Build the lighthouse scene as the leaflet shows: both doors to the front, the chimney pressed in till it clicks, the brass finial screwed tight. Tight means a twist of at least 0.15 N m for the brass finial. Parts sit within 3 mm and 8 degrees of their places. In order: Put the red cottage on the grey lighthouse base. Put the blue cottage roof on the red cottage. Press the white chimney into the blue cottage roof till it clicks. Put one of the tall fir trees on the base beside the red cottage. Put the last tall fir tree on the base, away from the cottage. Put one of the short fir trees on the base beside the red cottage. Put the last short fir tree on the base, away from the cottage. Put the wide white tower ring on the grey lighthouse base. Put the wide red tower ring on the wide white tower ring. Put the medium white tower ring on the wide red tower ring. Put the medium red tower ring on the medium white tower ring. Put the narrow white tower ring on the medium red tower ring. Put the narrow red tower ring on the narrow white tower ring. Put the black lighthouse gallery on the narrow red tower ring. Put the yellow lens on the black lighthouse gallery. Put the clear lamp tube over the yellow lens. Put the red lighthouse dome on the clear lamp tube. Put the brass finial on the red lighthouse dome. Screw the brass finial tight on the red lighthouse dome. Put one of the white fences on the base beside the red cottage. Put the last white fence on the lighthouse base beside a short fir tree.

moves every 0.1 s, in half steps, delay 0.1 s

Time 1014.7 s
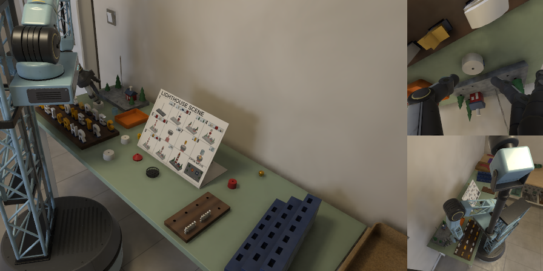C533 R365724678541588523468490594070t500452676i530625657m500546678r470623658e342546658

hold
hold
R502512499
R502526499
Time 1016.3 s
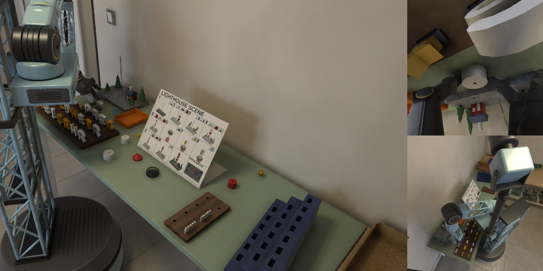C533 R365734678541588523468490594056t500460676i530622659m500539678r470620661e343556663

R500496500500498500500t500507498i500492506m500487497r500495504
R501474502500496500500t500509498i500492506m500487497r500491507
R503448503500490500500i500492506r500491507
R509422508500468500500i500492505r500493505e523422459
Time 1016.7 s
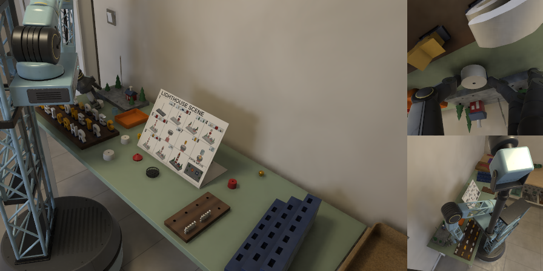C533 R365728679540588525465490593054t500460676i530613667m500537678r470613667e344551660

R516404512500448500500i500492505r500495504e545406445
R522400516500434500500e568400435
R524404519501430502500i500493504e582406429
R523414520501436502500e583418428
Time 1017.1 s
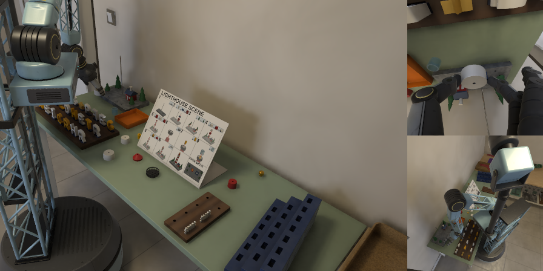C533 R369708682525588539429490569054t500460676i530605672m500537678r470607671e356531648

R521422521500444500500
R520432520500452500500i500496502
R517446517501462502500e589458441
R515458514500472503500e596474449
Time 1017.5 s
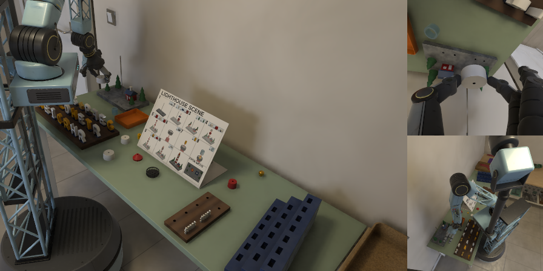C533 R372695686512588545410490543054t500460676i530600675m500537678r470606672e367521637

R513466515500476503500e590482451
R510466515501476502500i500498501e580484452
R510466512501476502500e574486451
R513462512501476502500e572486448
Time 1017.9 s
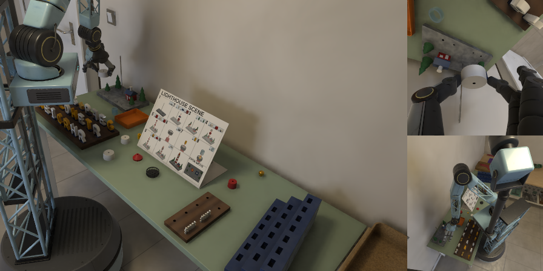C533 R375687689502588547403490523054t500460676i530597676m500537678r470606672e388515625

R516458515498474501500e571486444
R516454518498470501500e565486441
R517450520501468502500e557488440
R519450518501468502500e551490443
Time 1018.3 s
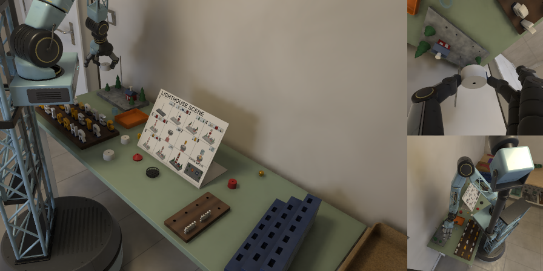C533 R378677692493589546401490503054t500460676i530597676m500537678r470606672e399511613

R522444526501462502500
R529438533500454503500
R538436541500446503500
R547440552500436503500
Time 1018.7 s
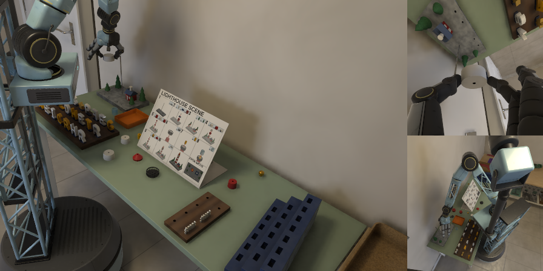C533 R383665698478589541405490471054t500460676i530597676m500537678r470606672e408510603

R552456560501432502500
R551482565501438502500
R540508558500452503500e517546562
R527528540498470501500e503538558
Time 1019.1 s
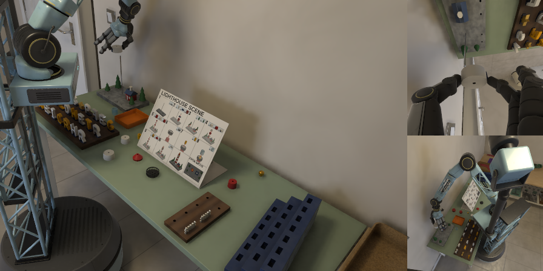C533 R393660710462588527426489433054t500460676i530597676m500537678r470606672e415517609

R513532521500486500500e498526541
R504518505e497512518
R503504500502500499500
hold
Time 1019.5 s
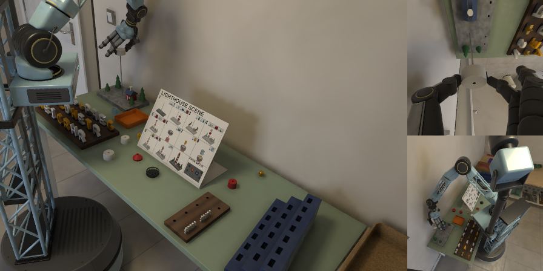C533 R394664713460588525431489428054t500460676i530597676m500537678r470606672e414521615

hold
R496508501
R494518502500502500500e495506512
R496524501e493506517
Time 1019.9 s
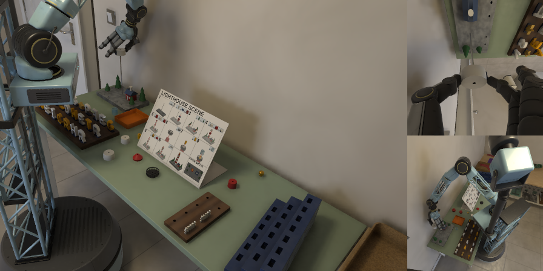C533 R394666713461588525431489429054t500460676i530597676m500537678r470606672e414521616

R497526500e494508518
R502538496e493514525
R502554496e489522536
R502572499e487530549
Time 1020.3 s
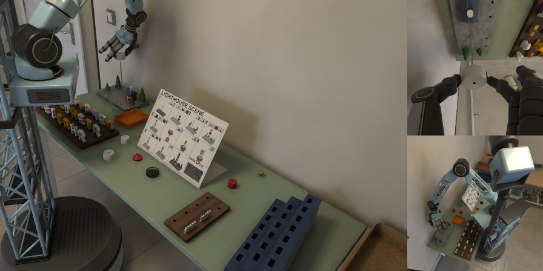C533 R394674713460588525431489429054t500460676i530597676m500537678r470606672e412524622

R500584500e486540557
R500592500e486548563
R500596500502500499500e497556558
R499596498
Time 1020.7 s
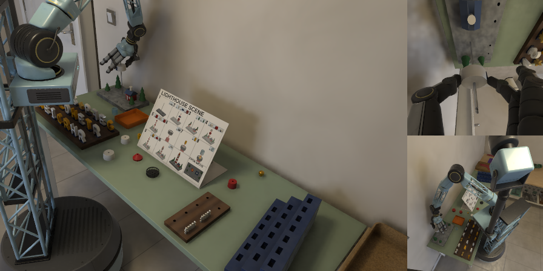C533 R394691713460588525431489429054t500460676i530597676m500537678r470606672e410532631

R500596497
R502594499
R503592500
R503588500
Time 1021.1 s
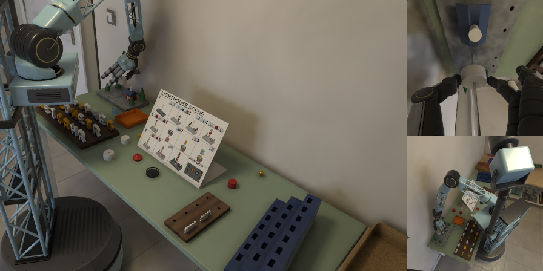C533 R394714713460588525431489429054t500460675i530597676m500537678r470606672e417550642

R502580499
R499560498e529554509
R499540498
R499518498
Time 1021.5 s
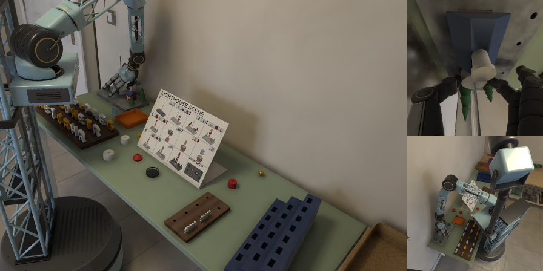C533 R394727713461588525431489429054t500460675i530597676m500537678r470606672e423562645

hold
hold
R500502500500502500500t500506499m500491498
Rt500502500m500497500r500501500
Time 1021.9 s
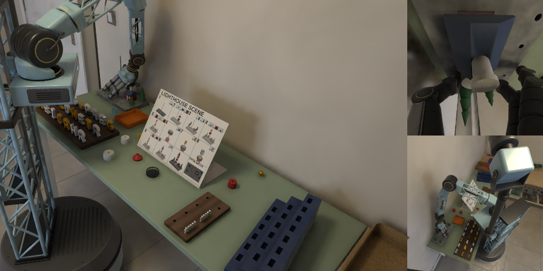C533 R394728713461588526430490429054t500460675i530597676m500537678r470606672e423562644

Rt500499500m500500501
Rm500501500
Rt500499500
Rt500498500m500500499r500498501
R500500500498498501500t500496500m500502500r500498502
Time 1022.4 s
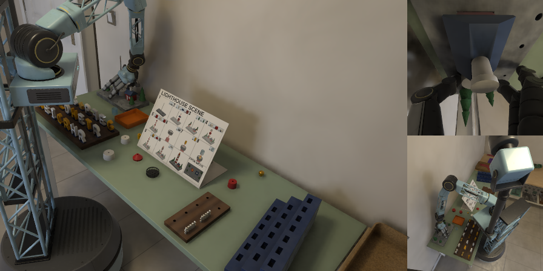C533 R394728713461588526430490429057t500459675i530597676m500539678r470606671e423562644

Rt500494500m500504500r500498502
R500500500500500500500t500494500
Rt500494500m500502500r500501499
hold
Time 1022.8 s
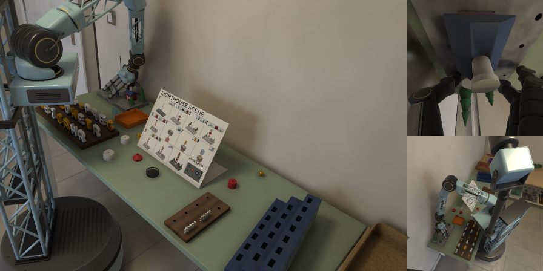C533 R394728713461588526430490429065t500454675i530597676m500542678r470602674e423562645

R502498499
R509480495
R524458488500506500500t500499501i500508496m500501500r500508495
R544436475501520502500t500501500i500516491r500515490
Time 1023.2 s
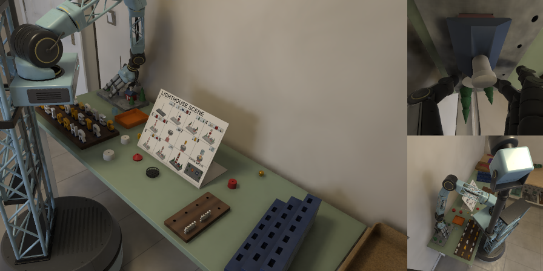C533 R396724712461588526429490430068t500452675i530598675m500543678r470601674e423558642

R562428462501536502500t500502500i500521487r500520486
R568432457501544502500t500502500i500517488m500501500r500515489
R567442455503548503500i500512490r500507494
R559458462503544503500i500507493r500505496
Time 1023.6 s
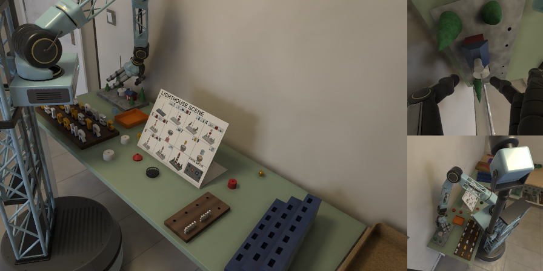C533 R410710705470588538412490454067t500453675i530620662m500543678r470618663e432546625

R551474464503536500500i500505496r500505496
R542486469503530500500r500505496
R539488469501528502500r500505496
R541490465501528502500r500504496
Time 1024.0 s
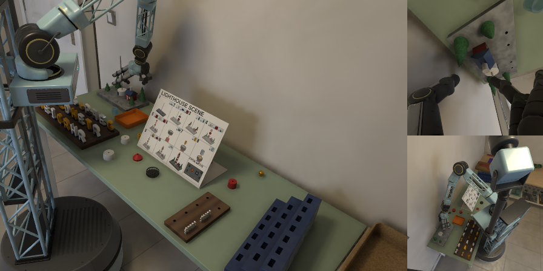C533 R420706698480587545403490477067t500454676i530625657m500544678r470621660e446546608

R538494464503528500500e581542398
R538500462503528500500r500504496e577552399
R540502460504526502500r500503497e560546408
R540502457504528499500e550542414
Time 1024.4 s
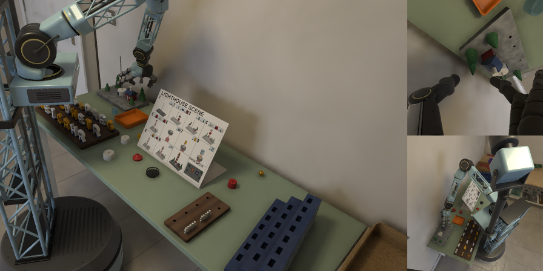C533 R428705690489586550401490497067t500454676i530624657m500544678r470621660e461554589

R548506448504536499500e551550403
R557512437504542499500r500503497e555566389
R562514428504548499500e553580378
R565512422506556498500r500503497e546582379
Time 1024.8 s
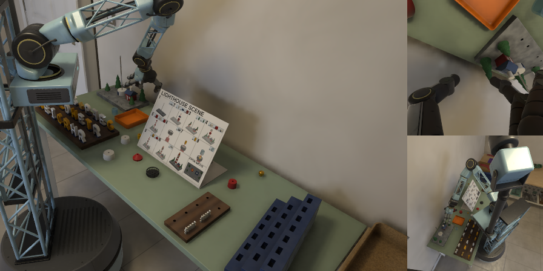C533 R439707680503585552403490521067t500454676i530624657m500544678r470620662e469562574

R568516420506560498500r500503497e535584388
R568520423505562496500r500503497
R566530424505562496500r500503497
R566536427503562495500r500503497
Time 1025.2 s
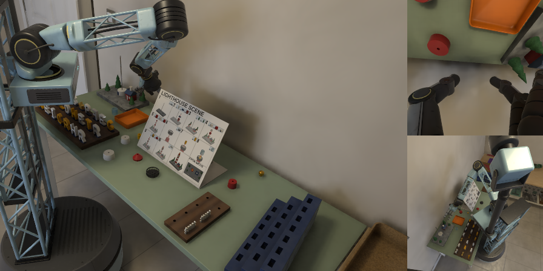C533 R455711662529583548424489564067t500454676i530624657m500544678r470617663e477583547

R561544436502556496500
R549548450502548496500r500505496
R531548465499534496500
R517544480497520497500
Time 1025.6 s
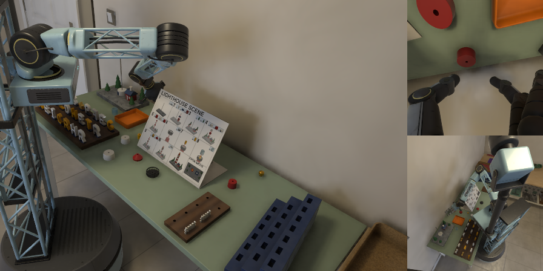C533 R467720651545581536450489586067t500454676i530624657m500544678r470619662e480598540

R508530493499508498500r500505496
R502516499r500504496
hold
R500500500499500498500r500504496
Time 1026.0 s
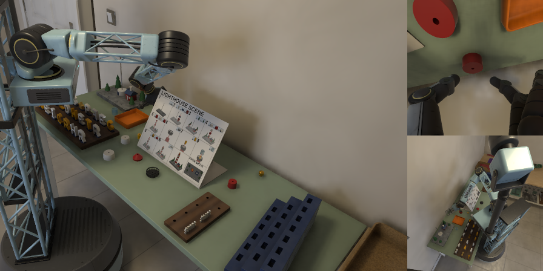C533 R468724650547581534454490588067t500454676i530624657m500544678r470621660e480602541

hold
hold
R500508500
R500522500
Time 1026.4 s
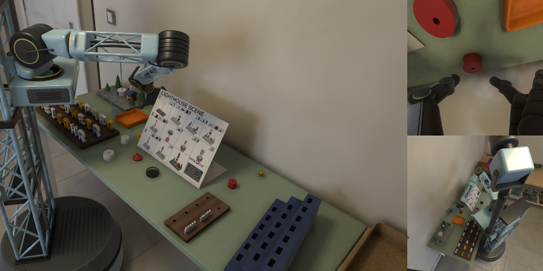C533 R468724650548581534454491588067t500454676i530624657m500544678r470621660e480602542

R500532500
R502536499r500503497
R500534497t500504500m500497500
R500528500t500503500i500499500m500496500e502532496
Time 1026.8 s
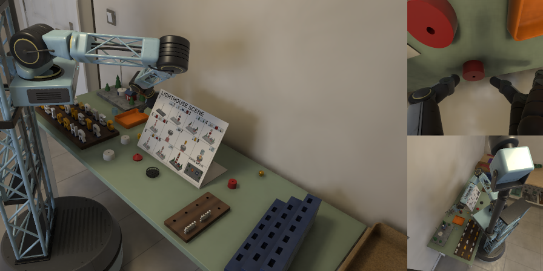C533 R468731650548581534454491588066t500454676i530624657m500543678r470621661e480608543

R498518501t500506500i500496503m500491499r500500499e500524497
R499508498t500502500i500501499m500498500r500504496e502508499
Rt500505500m500497500
Rt500505500m500496500r500507494
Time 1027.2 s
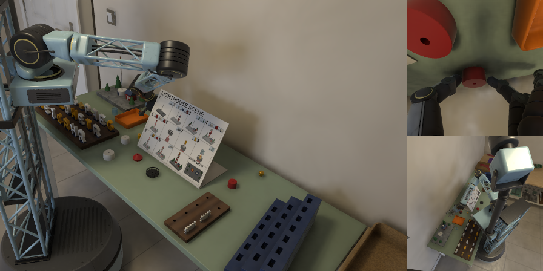C533 R468734650548581534454491588057t500458676i530624657m500538678r470618662e480611543

Rm500496500
Rt500505500m500496500
Rt500505500m500496500
Rt500501500m500499500
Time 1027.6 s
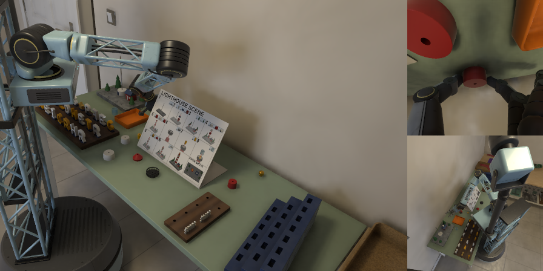C533 R468734650547581534454491588048t500463676i530625657m500535678r470624657e480611543

Rt500502499i500498502m500494499r500499501
R498484501t500505499i500493506m500490498r500495504
R495460504500496500500t500507498i500493506m500488497r500491508
R482436516500488500500i500492506r500492507
R465420530500476500500t500509498i500492506m500489497r500492506
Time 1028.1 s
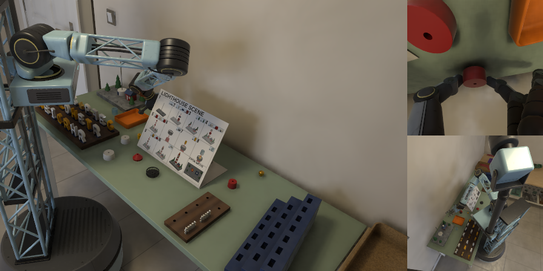C533 R467728650547581535452491587047t500463676i530619662m500533678r470618663e480604543

R449412545500468500500i500492506m500489498r500492506e493416517
R440410550500462500500i500492505r500494504
R437414552500460500500i500492505r500498501
R438416554501458502500i500492505
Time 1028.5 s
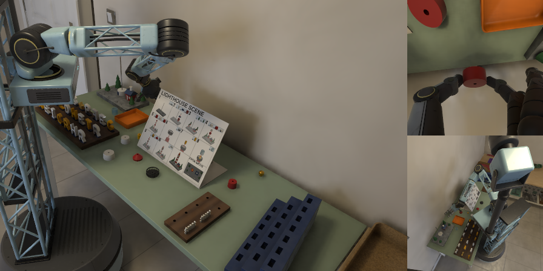C533 R456710659538581545432491573046t500463676i530609669m500533678r470607671e478585547

R435418559501458502500i500492505
R433420560498460501500i500492505
R430420563498462501500
R430422563501462502500
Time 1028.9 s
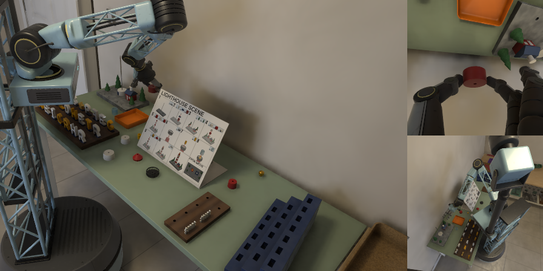C533 R441693671523581553414491551046t500463676i530600674m500533678r470603673e472564556

R432420559501462502500
R435420559501464502500
R433420563501466502500i500501499r500505497
R432422565500466503500e425398557
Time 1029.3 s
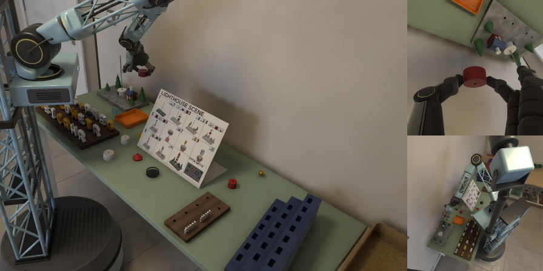C533 R426677684508581558404491526046t500463676i530598676m500533678r470603673e460544566

R435430562498466501500e434420552
R442444558500470500500i500498500m500488497e437434549
R450458552501472502500e425430557
R457466545501476502500i500496501e425436557
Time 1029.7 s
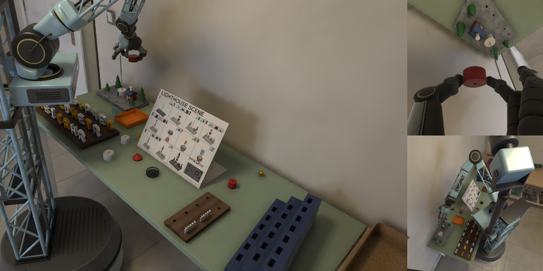C533 R413664696495581558400491504046t500463676i530597675m500533678r470608671e445528577

R460476540500478500500e451464545
R465486536500480500500e491500526
R466490534501480502500e528532510
R459496535501478502500e552560508
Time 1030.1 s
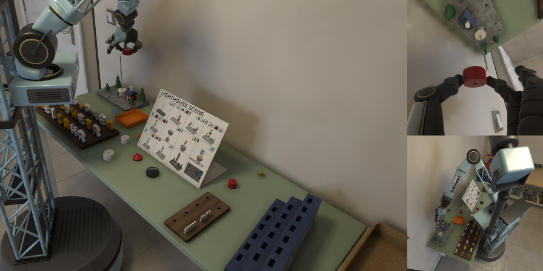C533 R404659704486581556401491488046t500463676i530594676m500533678r470608671e441526584

R452508542500474500500e565582520
R454520542500474500500e556580531
R471526528501484502500e530556532
R485522510501492502500e511526519
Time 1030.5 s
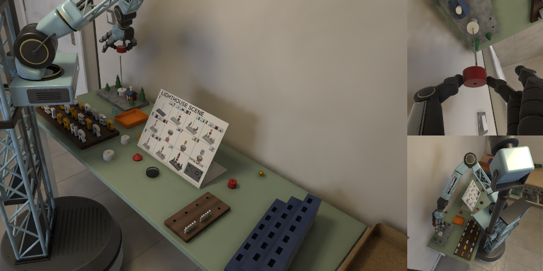C533 R395662712476581553405490471046t500463676i530594676m500533678r470608670e452540590

R496512501e502510509
R502504499500500500500e500502503
R502500499
hold
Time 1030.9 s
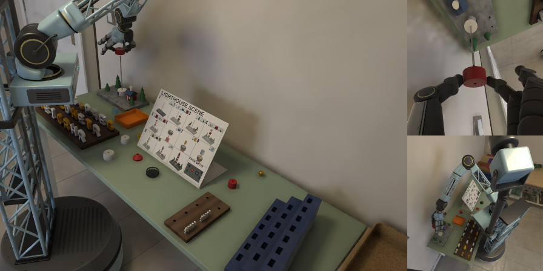C533 R394664713475581553405490470046t500463676i530594676m500533678r470608671e452542591

hold
R499508498
R500518497
R500522497
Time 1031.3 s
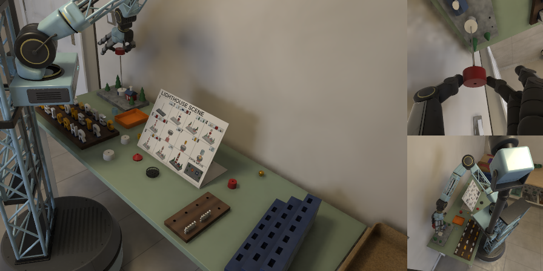C533 R394665713475581553405490470046t500463676i530594676m500533678r470608670e452541592

R500524497
R500530497
R500540500e492504528
R500556500e490512538
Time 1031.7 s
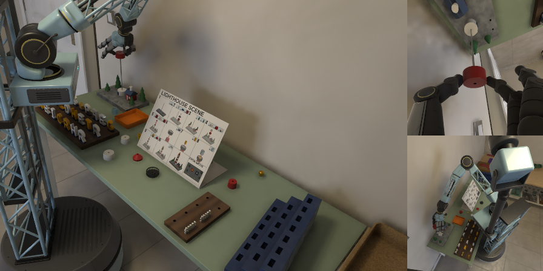C533 R394671713475581553405490470046t500463676i530594676m500533678r470608670e450542596

R501570502e500530543
R501576502e520556533
R503580500e543584519
R504584499
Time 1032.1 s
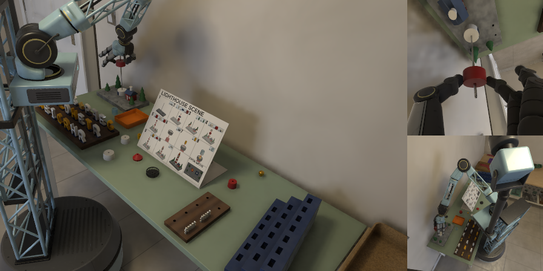C533 R394686713475581553405490470046t500463676i530594676m500533678r470608670e454553603

R502586499
R500588500
R500590500
R500584500
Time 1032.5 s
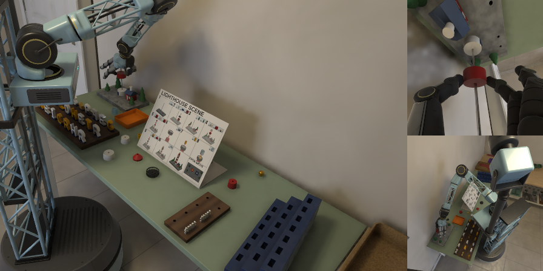C533 R394705713475581553405490469046t500464675i530594676m500533678r470608670e464577604

R502574499
R502556499
R499540498
R499522498
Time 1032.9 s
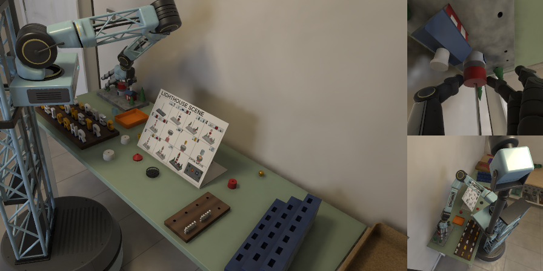C533 R394719713475581553405490470046t500464675i530594676m500533678r470608670e467592605

hold
hold
R500502500
Rt500507499
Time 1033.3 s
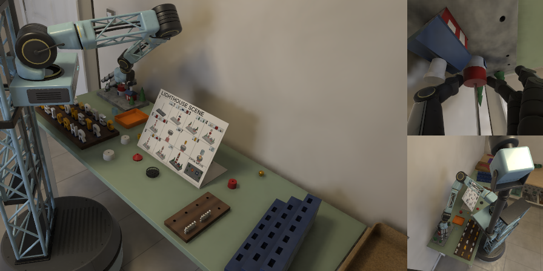C533 R394721713475581553405490470046t500464675i530594676m500533678r470608670e467593604

Rt500503500m500494499
R500502500500502500500t500499500m500500501
Rm500501500
R502500499500500500500t500499500
Rt500499500m500500499
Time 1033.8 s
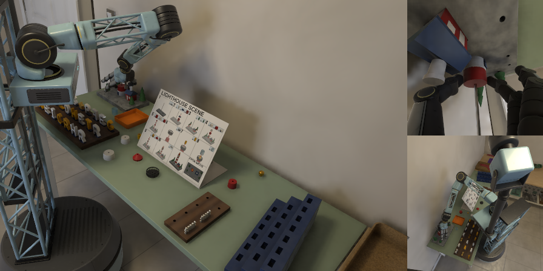C533 R394721713475581553405491471049t500463676i530594676m500535678r470608670e468594604

Rt500498500i500502499m500501500r500501499
Rt500494500i500506498m500506500r500503498
Rt500493500i500515492m500507500r500507495
Rt500495500i500517491m500505500r500514489
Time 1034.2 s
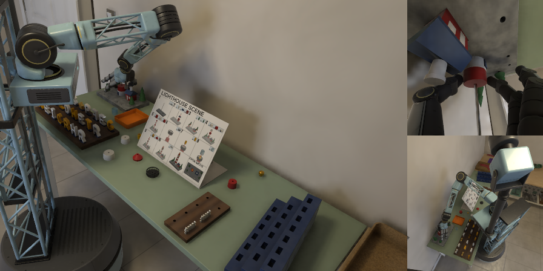C533 R394721713475581553405491470055t500460676i530598674m500538678r470608671e468594604

Rt500498500i500516490r500511491
Ri500514490r500507494
R502488493i500512491r500506495
R507470481500502500500
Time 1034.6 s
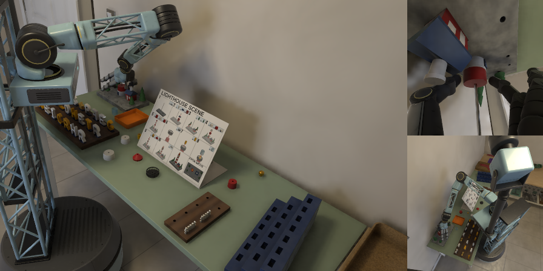C533 R394721713475581553405491470061t500456676i530618663m500541678r470615666e468593603

R507452468500516500500t500499500i500505496m500501500
R501440462500536500500r500505496
R496440459500550500500r500505496
R495446454500558500500r500505496
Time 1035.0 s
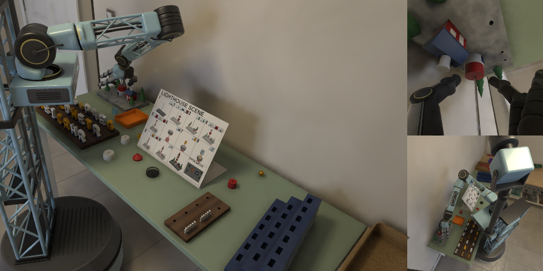C533 R395710706485581556401490487062t500456676i530624657m500542678r470618663e473597591

R495454451502562499500r500505495
R498462446502566499500r500504496
R501468441502570499500r500504496e497558515
R505478432502572499500
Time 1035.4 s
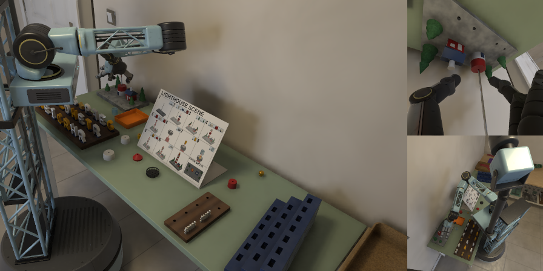C533 R396701696510581558405490531063t500456675i530625657m500542678r470620661e475608589

R507488423500574497500
R509496416500574497500e482554547
R510500414500574497500r500505496e480562547
R515506410497572497500e480556541
